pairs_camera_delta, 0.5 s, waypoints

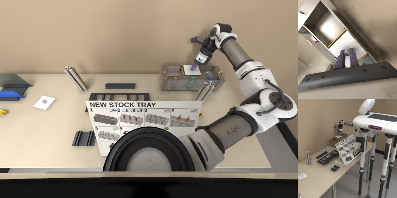R 270 -192 695, -18 44 88, 52 -72 46, 15. Base. Head 0 57. Camera 614, 0 -54 -84

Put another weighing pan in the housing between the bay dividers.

position x=+0 y=+6 z=+9 grip=-15
